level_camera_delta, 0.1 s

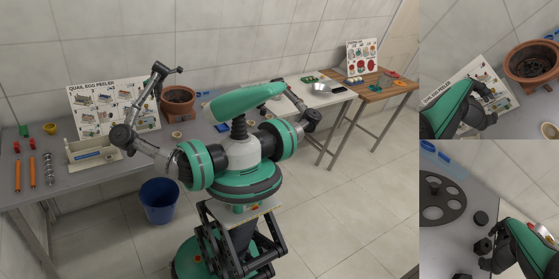R 415 876 1504, 1 100 0, -33 1 94, 34, tips 15 13 124, 15 81 125, 7 43 74, -10 40 66, -22 39 60. L -209 688 1151, 0 100 0, 54 0 -84, 30, tips 15 -24 124, 23 -69 126, 6 -69 125, -10 -40 66, -21 -39 59. Base. Camera 920, 5 63 77, 100 -9 0

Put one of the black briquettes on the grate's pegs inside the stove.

R500508500500500500501t500500500i500500500m500500500r500500500l500500500 L500500500500500500501t500500500r500500499l500500500 B500500500
